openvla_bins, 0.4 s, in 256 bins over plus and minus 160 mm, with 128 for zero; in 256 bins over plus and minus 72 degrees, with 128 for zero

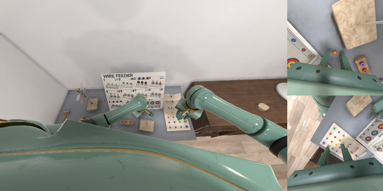R 218 113 549, 0 52 86, -80 -51 31, 36. L -22 149 732, 0 52 86, -69 62 -37, 30. Base. Head 12 59. Camera 721, 0 -52 -86

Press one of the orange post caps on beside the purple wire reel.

128 128 128 128 128 128 81 129 129 129 128 128 128 0 128 128 128 128 128
